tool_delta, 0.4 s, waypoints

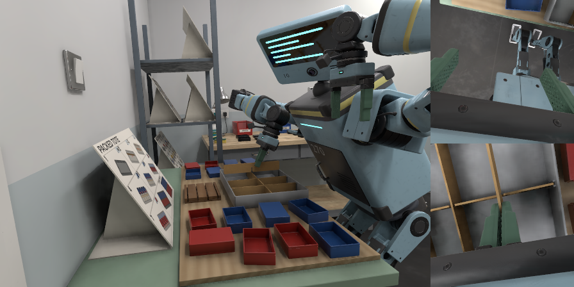R 159 254 993, -42 91 -4, -12 -1 99, 2. L 340 48 645, 0 100 0, -9 0 100, 110. Base. Camera 344, -1 16 99, 100 5 0

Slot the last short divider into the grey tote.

R499501503500500500498 B500500500
